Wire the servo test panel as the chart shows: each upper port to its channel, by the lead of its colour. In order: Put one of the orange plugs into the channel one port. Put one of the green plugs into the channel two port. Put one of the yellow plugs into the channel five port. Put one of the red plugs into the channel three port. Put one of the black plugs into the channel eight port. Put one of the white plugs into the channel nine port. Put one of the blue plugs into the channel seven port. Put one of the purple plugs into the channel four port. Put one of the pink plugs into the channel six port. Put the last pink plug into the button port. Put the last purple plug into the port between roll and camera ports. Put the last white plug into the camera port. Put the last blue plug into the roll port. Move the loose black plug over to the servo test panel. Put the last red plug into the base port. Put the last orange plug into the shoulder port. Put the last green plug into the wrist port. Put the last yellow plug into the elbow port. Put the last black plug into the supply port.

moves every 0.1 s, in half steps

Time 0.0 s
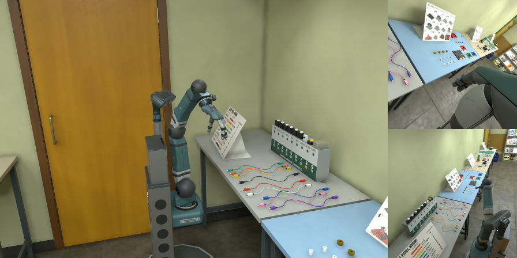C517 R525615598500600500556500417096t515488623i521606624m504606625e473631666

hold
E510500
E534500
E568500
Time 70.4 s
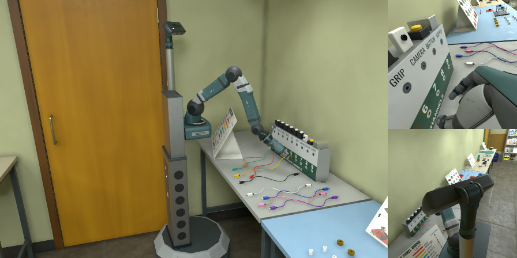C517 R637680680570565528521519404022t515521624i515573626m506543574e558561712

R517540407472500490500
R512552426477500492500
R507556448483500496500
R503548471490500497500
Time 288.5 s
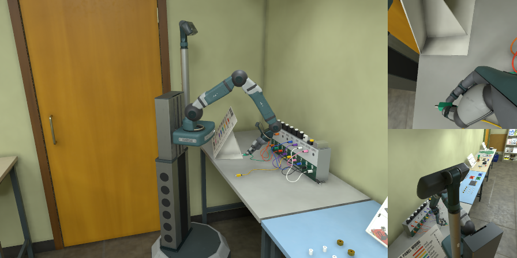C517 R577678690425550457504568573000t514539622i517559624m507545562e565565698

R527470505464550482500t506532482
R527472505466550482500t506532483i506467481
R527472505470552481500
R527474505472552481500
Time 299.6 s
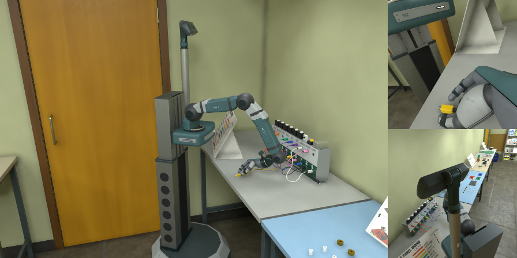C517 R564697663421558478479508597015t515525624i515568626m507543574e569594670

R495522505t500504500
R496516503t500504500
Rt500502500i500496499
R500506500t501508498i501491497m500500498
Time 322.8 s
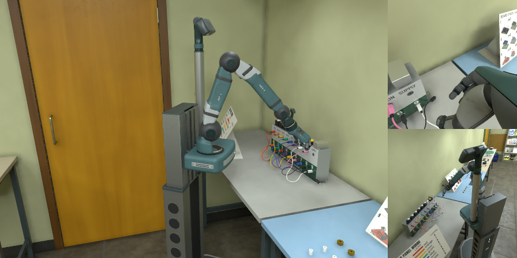C517 R638646628518583553569528433023t515521624i515573625m506544574e542535616

R523536495494492499500
R540556498490486500500
R549566500485480499500
R552570505484474499500
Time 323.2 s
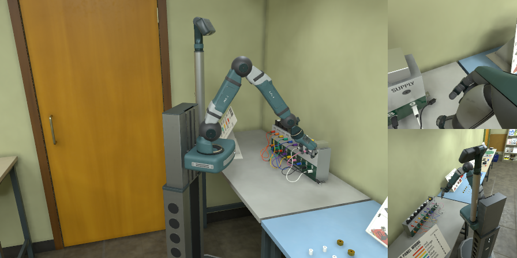C517 R647659628511588547577522440023t515521624i515573625m506544574e556540617

R551568510483472497500
R548566515483470497500
R546566517483470497500
R547570521483470497500
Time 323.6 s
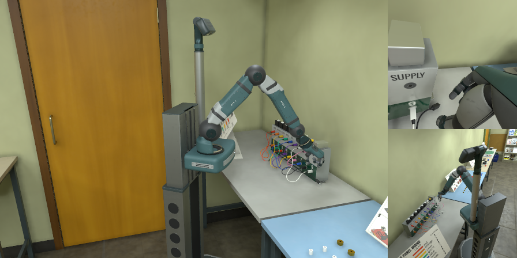C517 R657674631503593536589515457023t515521624i515573625m506544574e573551618

R546574523485472499500
R535570521489480498500
R522558518496488499500
R513542512498494498500
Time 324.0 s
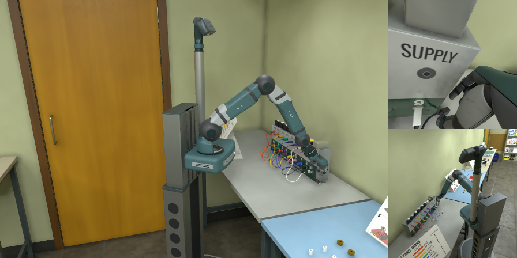C517 R664688635498595530594512468023t515521624i515573625m506544574e585563621

R506530507
R503516504
hold
hold
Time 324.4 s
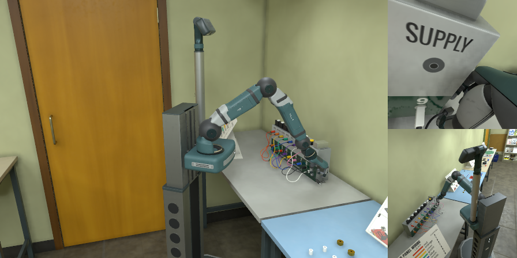C517 R664691636498595530594512468023t515521624i515573625m506544574e587566622

R498512500
R498524502
R497528505
R496524503
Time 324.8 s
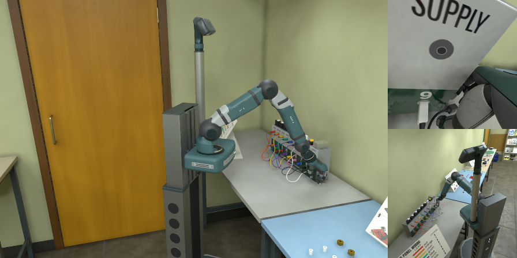C517 R664696637498595530594512469023t515521624i515573625m506544574e589569622

R494516499
R491508496
R484504491
R476502485500502500500
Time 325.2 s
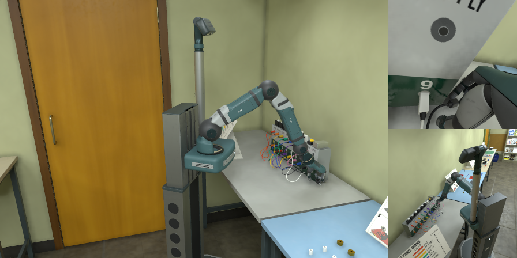C517 R661698635498595530594511468023t515521624i515573625m506544574e589570622

R466502476500504500500
R461502471500506500500
R459504472500506500500
R464502473500506500500
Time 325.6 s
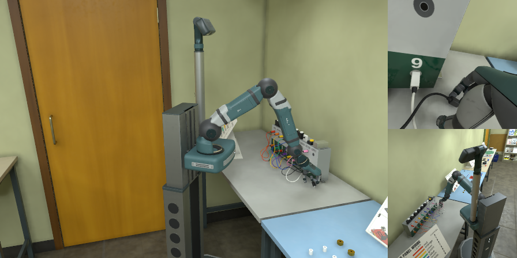C517 R653699630500595530593511464023t515521624i515573625m506544574e588567619

R478502482
hold
hold
hold
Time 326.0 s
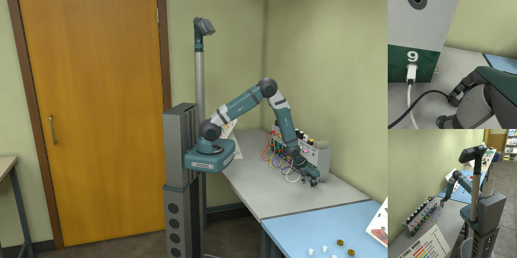C517 R651699628500595530592511463023t515521624i515573625m506544574e587566618

hold
R505498495t500504500i500496500
R510498490500502500500t500510500i500490500
R511498485500504500500t501509499i501492499m500500499
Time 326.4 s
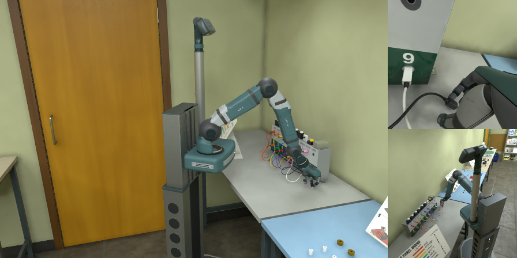C517 R653699627501595530592511462015t515526624i515568625m507544574e587566618

R509498486t500502500i500497500m499500500
Rt500501500i500498500
R502500498t501513496i502486496m500500499
Rt500502500i500497500m501500500
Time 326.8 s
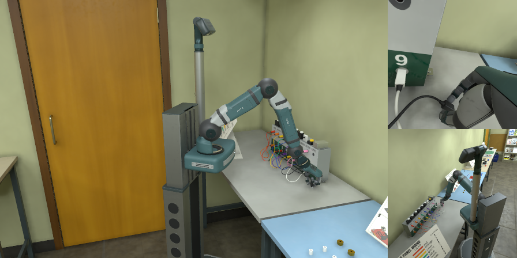C517 R654698625501595530592511462003t516534623i517559624m506544574e587566617

Rt499502501i499498501
Rt500501500i500499500
Rt502520493i503481492m500500498
Rt504535484i507467483m499500497
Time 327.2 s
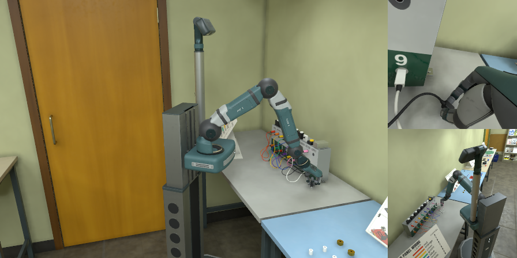C517 R654698625501595530592511462000t516536623i516557624m507544573e587567617

Rt504535482i507467481
Ri507468482m500500497
Rm500500497
Rm500500497
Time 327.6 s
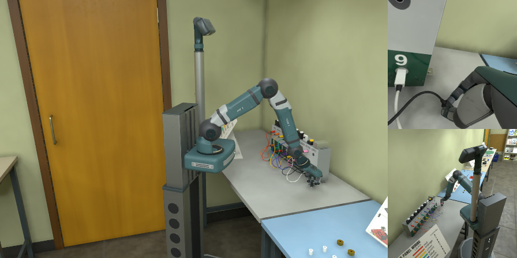C517 R654698625501595530592511462000t516537623i516557624m506544569e587567617

Rm500500497
hold
R500498498m500500497
R493490495
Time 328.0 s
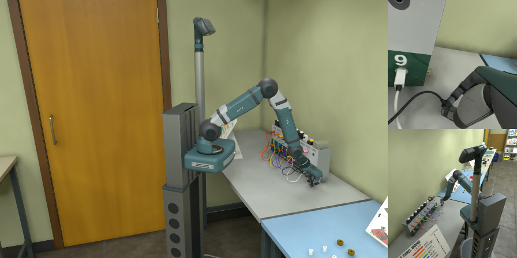C517 R653698625501595530592511462000t516537623i516557624m506544566e587566617

R483480489500502500500m500500497
R466476476500504500500
R450478466498506500500
R442486457498506500500m500501498
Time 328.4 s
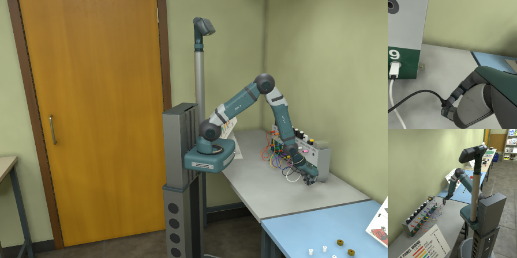C517 R645693619502596529590511458000t516537623i516557624m506544564e583561614

R437494452496506501500
R436502450496506501500
R437508454496508501500
R447514462498508500500
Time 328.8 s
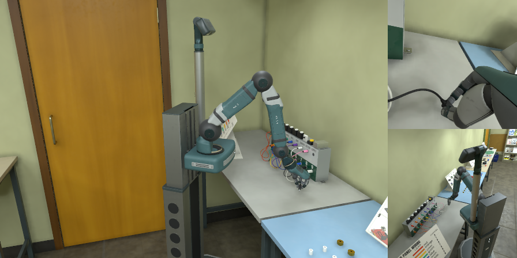C517 R631694609504596527588510453000t516537623i516557624m506545562e579557609

R461518471498506500500
R478520482
R490518492t503525489i505474487
Rt501509497i502491497
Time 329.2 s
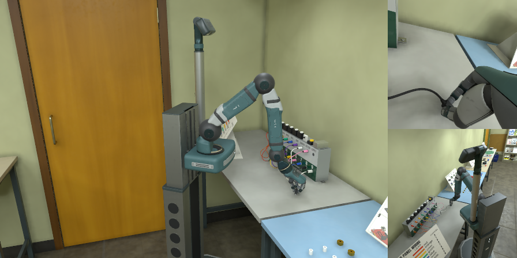C517 R627698606504597526587510452000t516537623i516557624m506545562e581559606

Rt500499500i500501500
Rt500497500i500503500
Rt500496500i499505500
Rt499485500i499514500m500499505
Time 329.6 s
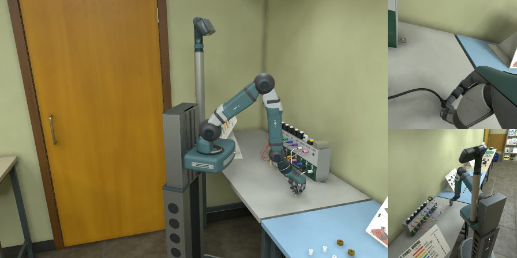C517 R627698606504597526587510452006t516533623i516562624m506545562e581559606

Rt499486501i499514501m500499504
Rt499490501i499508501m500499508
Rm500499507
Rm500500506
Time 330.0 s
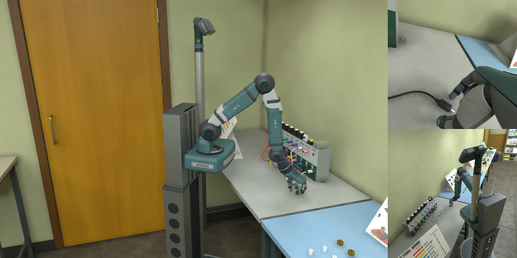C517 R627698606504597526587510452022t515521624i515573625m506543571e581559606

Rm500500504
hold
hold
hold
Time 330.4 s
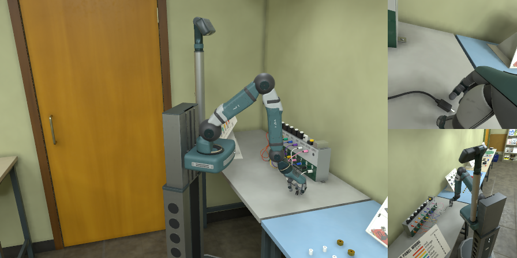C517 R627698606504597526587510452022t515521624i515572625m507543574e581559606

R502478500
R502458500500498502500
R502462502495490507500
R507478503491480514500
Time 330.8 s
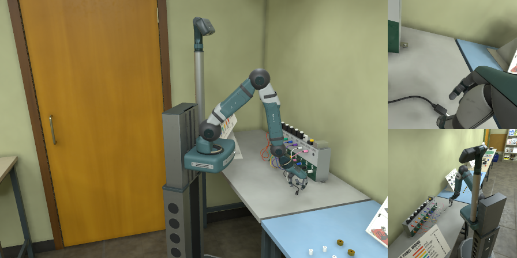C517 R628691606499597523589511456022t515521624i515572625m507543574e576554607

R511488504486468523500
R513490503481456528500
R511494504482450530500
R511496506484448532500
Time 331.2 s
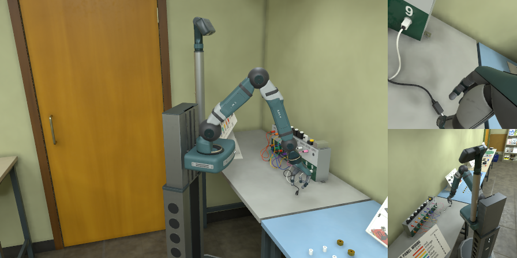C517 R629690606473596506595527485022t515521624i515572625m507543574e575553609

R511498506486446531500
R509498506490446531500
R508498507492446528500
R509498504494444528500
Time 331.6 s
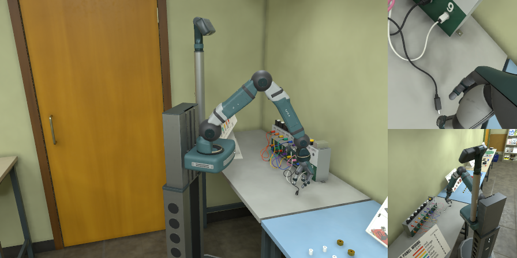C517 R630689607455587483585548520022t515521624i515572625m507543574e579556610

R507498505496444529500
R508498507500444529500
R507500505502444528500
R505500503504446530500
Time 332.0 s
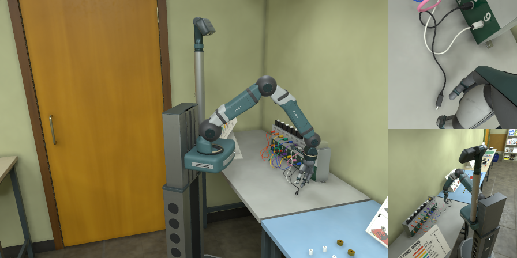C517 R631688607448577462557564552022t515521624i515572625m507543574e585563612

R505498503506446529500
R503498504510444529500
R503500504512446528500
R505500503514446528500
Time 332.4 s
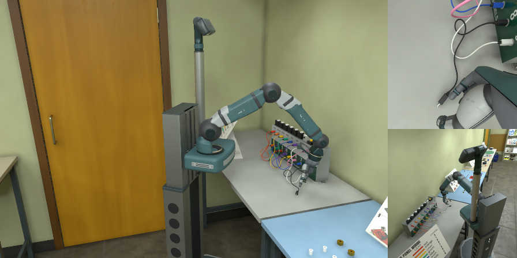C517 R632688607452569446516567572022t515521624i515572625m507543574e591571614

R505500503518448529500
R502502502521448530500
R502504502523450530500
R500506502525452530500
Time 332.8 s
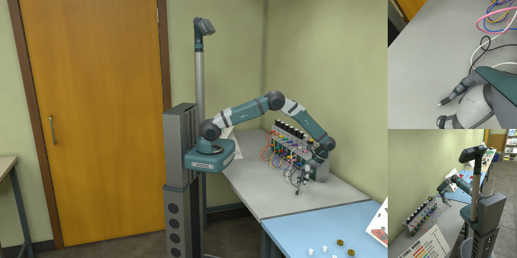C517 R634688607460569440472553580022t515521624i515572625m507543574e596581615

R500506500528454529500
R500506500531454530500
R500508500533456532500
R500508502535460530500
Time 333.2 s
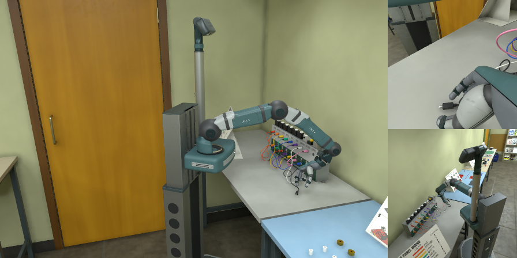C517 R634690607463575445436523573022t515521624i515572625m507543574e600594616

R500508502532466526500
R500510500527474523500
R500518500517486513500
R500522502507494505500
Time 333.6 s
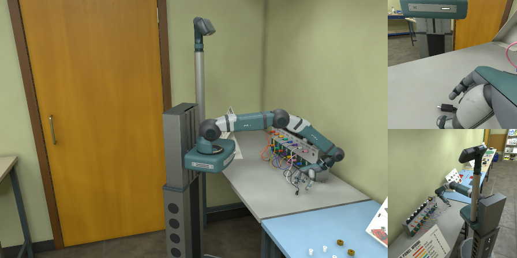C517 R634693607461579452423501564022t515521624i515572625m507543574e603604616

R500516502
hold
hold
hold
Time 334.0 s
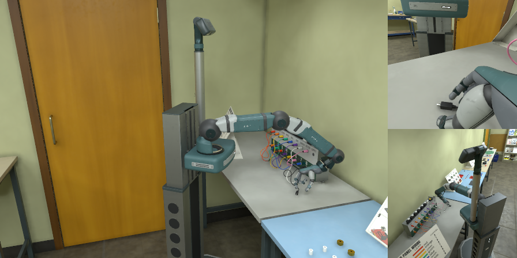C517 R634694607461579452423501564022t515521624i515572625m507543574e603607616

R489506506498500498500t500505500i500495500
R480516510497500495500
R480522510496500493500i500495500
R485524505497500495500t500504500i500495500
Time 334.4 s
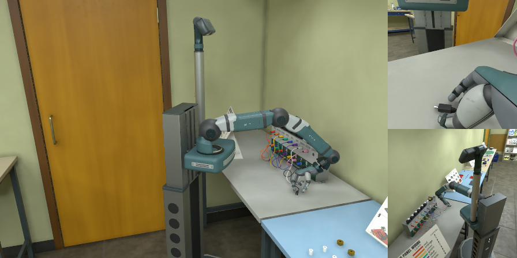C517 R630698609464579450423505564015t515526624i515568625m507543574e603603617

R492520502t500503500i500495500
R498516498500500498500t500503500
R500508498t500504500
R500508498t501507499i501492498m500500499
